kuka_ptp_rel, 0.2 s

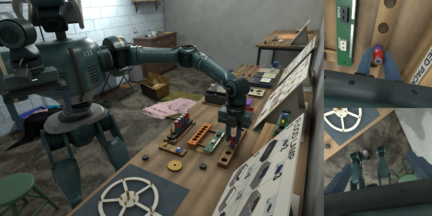R joints -37 142 58 112 -52 81 -121, 379 -161 1082, 0 0 -100, 0 -100 0, 110. L joints 89 47 -102 60 -84 78 -57, 567 398 853, 0 1 -100, 94 34 0, 24. Torso joints 353. Base. Camera 969 -195 1328, -74 51 -44, 59 80 -6

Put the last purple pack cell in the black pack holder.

L: GRIP(0.3)
